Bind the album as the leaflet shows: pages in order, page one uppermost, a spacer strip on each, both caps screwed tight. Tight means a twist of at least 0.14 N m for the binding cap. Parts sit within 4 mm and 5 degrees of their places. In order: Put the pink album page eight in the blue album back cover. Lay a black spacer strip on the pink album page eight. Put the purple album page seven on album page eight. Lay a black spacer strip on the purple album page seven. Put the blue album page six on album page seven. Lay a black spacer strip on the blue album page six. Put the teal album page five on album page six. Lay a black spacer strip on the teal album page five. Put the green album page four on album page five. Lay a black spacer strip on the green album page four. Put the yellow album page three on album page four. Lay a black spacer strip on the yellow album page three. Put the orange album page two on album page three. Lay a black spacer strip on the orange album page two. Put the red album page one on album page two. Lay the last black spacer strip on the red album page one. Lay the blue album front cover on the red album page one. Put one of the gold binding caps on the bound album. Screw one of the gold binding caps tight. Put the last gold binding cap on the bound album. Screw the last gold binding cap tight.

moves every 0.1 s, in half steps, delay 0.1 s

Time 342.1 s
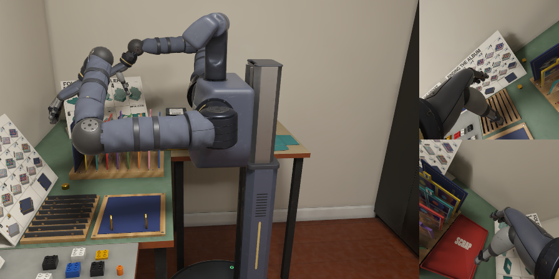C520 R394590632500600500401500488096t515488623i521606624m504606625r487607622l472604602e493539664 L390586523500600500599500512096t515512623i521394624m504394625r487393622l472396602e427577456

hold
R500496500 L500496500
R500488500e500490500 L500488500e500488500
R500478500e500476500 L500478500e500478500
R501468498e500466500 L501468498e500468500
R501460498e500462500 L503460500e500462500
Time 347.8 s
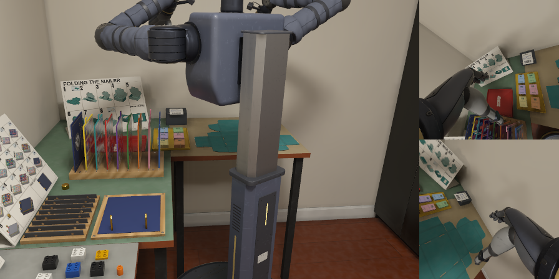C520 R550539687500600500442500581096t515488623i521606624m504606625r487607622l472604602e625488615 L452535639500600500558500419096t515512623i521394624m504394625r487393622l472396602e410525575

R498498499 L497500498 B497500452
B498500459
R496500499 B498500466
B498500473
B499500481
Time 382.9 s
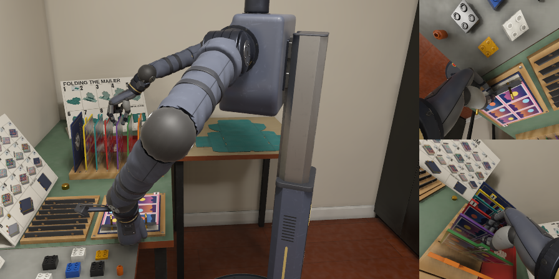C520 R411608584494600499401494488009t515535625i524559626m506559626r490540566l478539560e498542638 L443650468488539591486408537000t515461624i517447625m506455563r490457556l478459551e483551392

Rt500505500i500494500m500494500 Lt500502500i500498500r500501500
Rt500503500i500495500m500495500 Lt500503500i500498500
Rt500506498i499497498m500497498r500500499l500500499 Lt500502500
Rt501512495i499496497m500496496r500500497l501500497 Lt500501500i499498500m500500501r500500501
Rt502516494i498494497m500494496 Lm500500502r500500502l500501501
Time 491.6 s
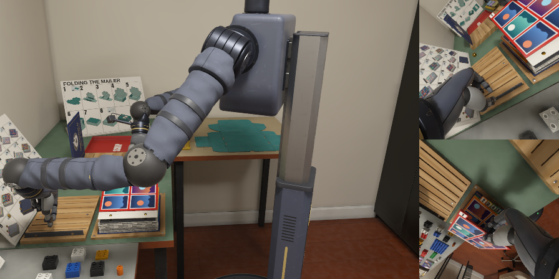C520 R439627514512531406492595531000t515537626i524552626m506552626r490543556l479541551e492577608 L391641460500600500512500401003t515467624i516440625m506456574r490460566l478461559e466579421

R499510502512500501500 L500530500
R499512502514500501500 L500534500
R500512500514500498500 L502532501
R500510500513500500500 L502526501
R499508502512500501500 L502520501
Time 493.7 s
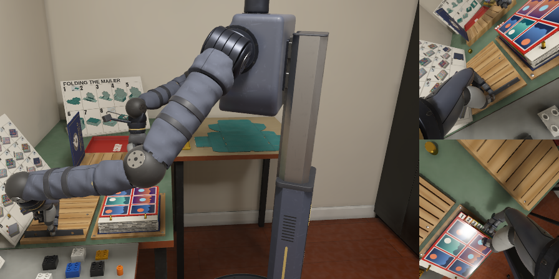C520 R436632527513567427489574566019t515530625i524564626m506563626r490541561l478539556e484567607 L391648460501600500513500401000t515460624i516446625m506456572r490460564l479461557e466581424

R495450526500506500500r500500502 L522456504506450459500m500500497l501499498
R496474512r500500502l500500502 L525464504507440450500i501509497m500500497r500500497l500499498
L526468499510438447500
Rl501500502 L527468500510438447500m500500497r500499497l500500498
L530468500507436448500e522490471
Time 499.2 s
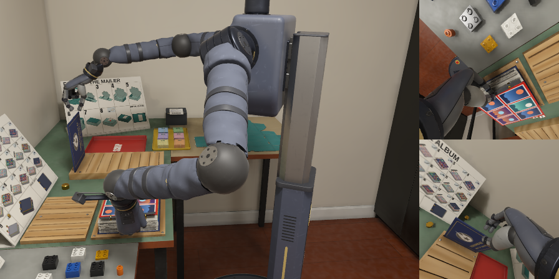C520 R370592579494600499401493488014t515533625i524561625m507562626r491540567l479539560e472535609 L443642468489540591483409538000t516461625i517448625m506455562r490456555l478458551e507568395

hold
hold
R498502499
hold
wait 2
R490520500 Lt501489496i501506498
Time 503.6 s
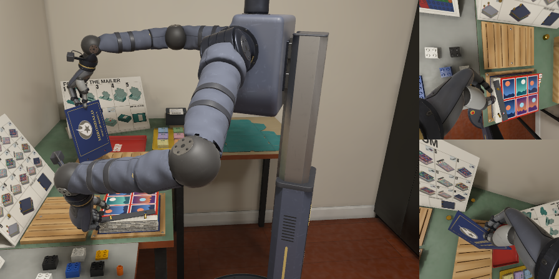C520 R384586566528595486411531535000t516542625i525556626m506555627r490543556l478542551e467526598 L427631458547550573566425509000t515465625i516442626m506457574r490460566l479461559e494565395

R550506463482538471500 L467484500501552536500
R552510461477538470500 L467484500501554536500
R552512461474536471500 L469486502501552536500
R553514462473536472500t501517493i498492498m500492496 L472488501500552537500
R553516462473536472500 L476490502500552537500
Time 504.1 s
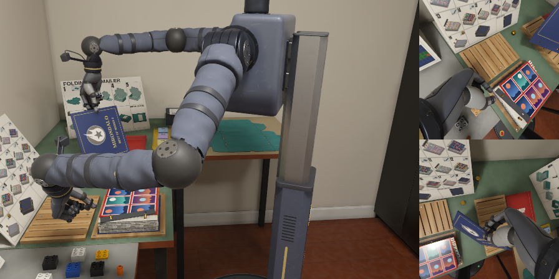C520 R399588554541580456439560553000t516541625i525556626m506555626r490543556l478542551e467529598 L419627457557568546582451470000t515465625i516442626m506457574r490460566l479461559e486568399

R556518462473534472500e514528528 L476490502500552537500
R557522460471534476500e517530538 L477492500498552539500
R557530458470532477500e524544541 L477494500498550539500
R558540453466530479500 L476494502498550539500
R558548453463528482500 L476494502498552539500
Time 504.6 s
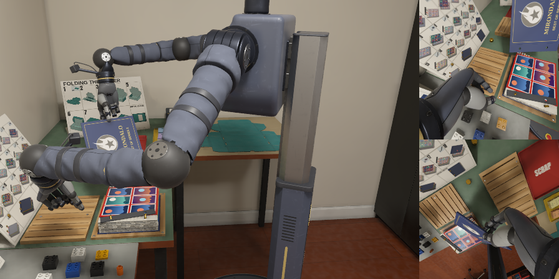C520 R414594542537555425473584548000t516541625i525556626m507555626r490543556l478542551e472538607 L412626456545587519570479432000t515465625i516442626m506457574r490460566l479461559e480570403

R558556453461526486500 L477498500500552537500
R558560453460524487500 L480498500500552537500
R558562449460524487500 L480498500498550539500
R558564446461526488500 L480498497498550539500
R551562448466522489500e552574501 L482498497499544532500
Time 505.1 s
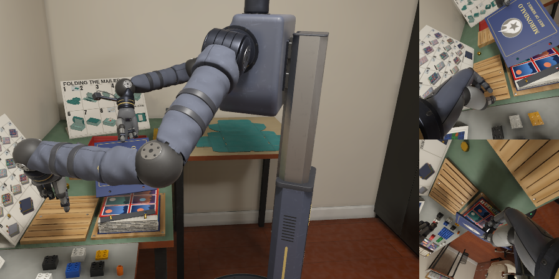C520 R429609527521519404494598518000t516541625i525556626m507555626r490543556l478542551e484560615 L404626456516599502533497406000t515465625i516442626m506457574r490460566l479461559e476571406

R540556457469514492500e541562488 L488498499499532524500
R526548465475508494500 L493498500499520514500
R516538469482504497500 L497500500
R508528479490502500500t501519492i498494497m499493497
R503518492 L500500500500500500500
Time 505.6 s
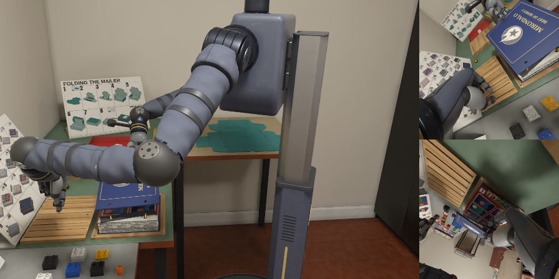C520 R437621517512496401501600496000t516541625i525556626m507555626r490543556l478542551e494576612 L401626455500600500512500401000t515465625i516442626m506457574r490460566l479461559e475571407

R501510498498500499500
R499508502
hold
R500502500
hold
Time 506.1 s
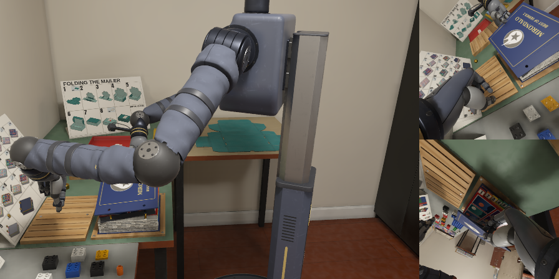C520 R437624516512495401501600495000t516541625i524557626m506555626r490543556l478542551e495578610 L401626455500600500512500401000t515465625i516442626m506457574r490460566l479461559e475571407

hold
hold
hold
hold
R500498503
hold
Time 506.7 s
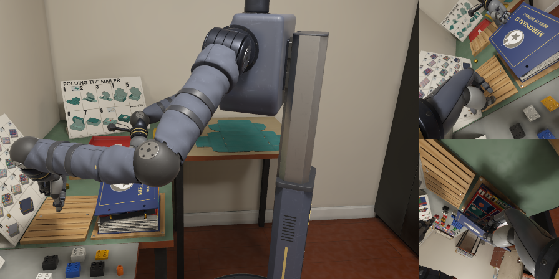C520 R437624516512495401501600495000t516541625i524557626m506555626r490543556l478542551e495578610 L401626455500600500512500401000t515465625i516442626m506457574r490460566l479461559e475571407

hold
hold
R500498517
R497498538
R494496558
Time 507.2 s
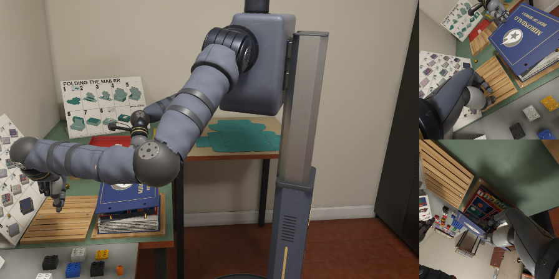C520 R437623519512495401501600495000t516541625i524557626m506555626r490543556l478542551e495578611 L401626455500600500512500401000t515465625i516442626m506457574r490460566l479461559e475571407

R492494571
R490492577
R490492577
R490494573t500518493i499494499m500493498
R494498565
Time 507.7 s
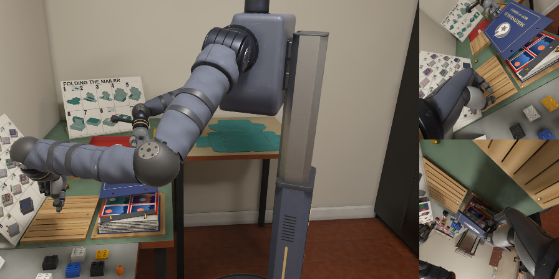C520 R434622539512495401501600495000t516541625i524557626m506555626r490543556l478542551e499575618 L401626455500600500512500401000t515465625i516442626m506457574r490460566l479461559e475571407

R496498549e502488517
R496496532
R498498516
hold
hold
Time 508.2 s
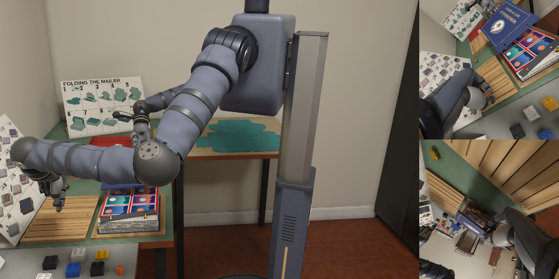C520 R433621549512495401501600495000t516541625i524557627m507556627r490543556l478542551e500573622 L401626455500600500512500401000t515465625i516442626m506457574r490460566l479461559e475572407

hold
hold
L522500507506496499500t500507500i499493500
L546502515513492500500t500511500i499490500
R500498500 L572502524514488501500
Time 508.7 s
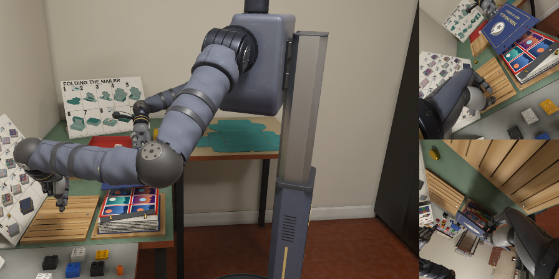C520 R433622549512495401501600495000t516541625i525557627m507556627r490543556l478542551e500573622 L404626457501600503514503401005t515468625i515439626m506457574r490460566l479461559e476572406

L592502531513488502500
L602504534512488504500i500498500
L602506537509488504500
L597506537504488501500
L585506533501490498500
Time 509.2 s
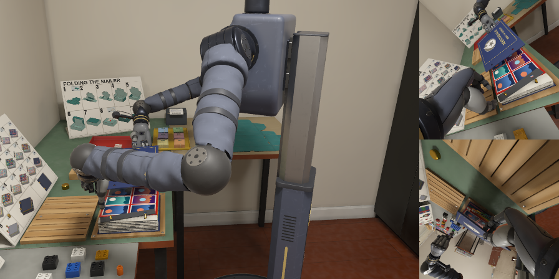C520 R433621549512495401501600495000t516541625i525557627m507556627r490543556l478542551e500573622 L430627466497599513525513404016t515475625i515432626m506457574r490460566l479461559e499570397

L562508524501492498500
L540510517500494497500
L520514510
L506516505
L499518502500500500500
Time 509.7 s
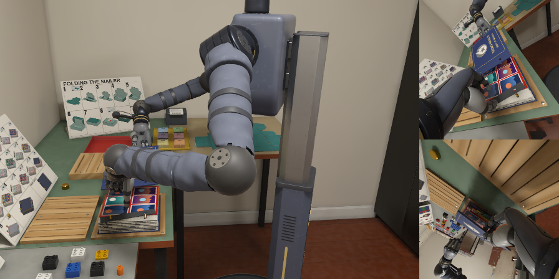C520 R433621549512495401501600495000t516541625i525557627m507556627r490543556l478542551e500573622 L442629471497599513531513406016t515476625i515432626m506457574r490460566l479461559e511569396

L500516500
L500510500
L500502500
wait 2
Li500499500
Lt500504501i499494501
Lt500515502i499482502
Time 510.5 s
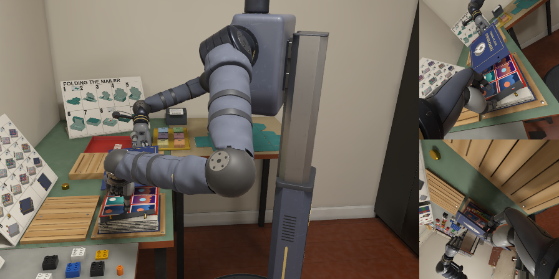C520 R433621549512495401501600495000t516541625i525557627m507556627r490543556l478542551e500573622 L442632471497599513531513406017t515476625i515431626m506457574r490460566l479461559e511571397

Lt500527500i499474500
Lt501530497i501473497
Lt501522496i501480496
hold
Li500496499
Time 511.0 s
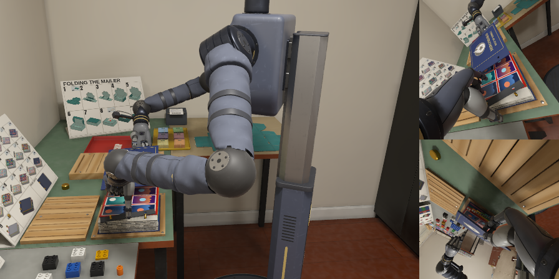C520 R433621549512495401501600495000t516541625i525557627m507556627r490543556l478542551e500573622 L442632471497599513531513406068t515510623i515396624m506457574r490460566l479461559e511571397

hold
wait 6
L500506503t500490502i500504502
L499514504t500484501i500512502
L499518504t500483496i500512501
L499518502t500487491i500513495
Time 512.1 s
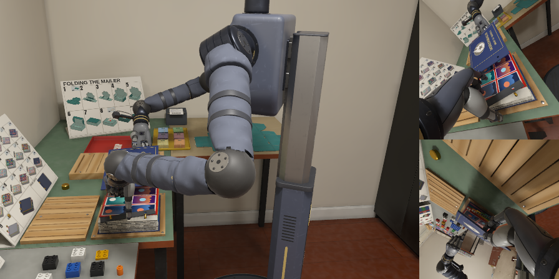C520 R433621549512495401501600495000t516541625i525557627m507556627r490543556l478542551e500573622 L442634472497599513531513406060t515503624i515400625m506457574r490460566l479461559e510572398

L499516502t501488483i500511489
L500516503t501490487i501513483
L499518502499500502500t500488491i501511487
Rt501519493m499492497 L499518502t500490497i501510493
L500518503t500495499i501508499
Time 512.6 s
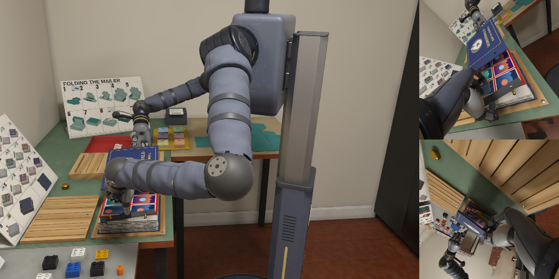C520 R433621549512495401501600495000t516541625i525557627m507556627r490543556l478542551e500573622 L441638472497599512531513406027t517482607i516423609m506457574r490460566l479461559e510574399

L500520503
L499522504
L499522504
L500520503t500498500
L502518501t500499500i500503499
